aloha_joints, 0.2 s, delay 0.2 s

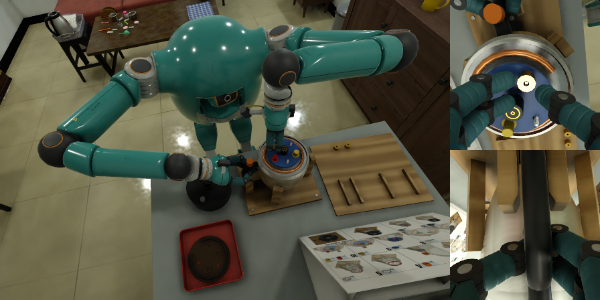R joints 111 69 -86 123 115 -21 -119, 431 41 134, 1 84 -54, -100 2 0, 0, tips 0 5 141, 12 7 144, -12 4 143. L joints 128 65 -64 118 -66 100 -111, 403 109 243, 4 -1 -100, -96 29 -4, 17, tips 0 18 145, 12 -17 146, -12 -16 147. Torso joints 376. Base. Camera 745 -34 784, -54 1 -84, 19 97 -11
[2.238, 1.132, -1.125, 2.051, -1.148, 1.739, -1.942, 0.13, 0.000, 0.018, 0.145, 0.012, -0.017, 0.146, -0.012, -0.016, 0.147, 1.930, 1.203, -1.499, 2.146, 2.001, -0.374, -2.077, 0.00, 0.000, 0.005, 0.141, 0.012, 0.007, 0.144, -0.012, 0.004, 0.143, 0.376, 0.000, 0.000, 0.000]

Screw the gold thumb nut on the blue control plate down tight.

[2.191, 1.142, -1.135, 2.116, -1.198, 1.695, -1.915, 0.14, 0.000, 0.017, 0.145, 0.012, -0.017, 0.146, -0.012, -0.016, 0.147, 1.918, 1.222, -1.482, 2.152, 2.022, -0.390, -2.102, 0.00, 0.000, 0.031, 0.119, 0.012, -0.015, 0.131, -0.012, -0.019, 0.130, 0.376, 0.000, 0.000, 0.000]
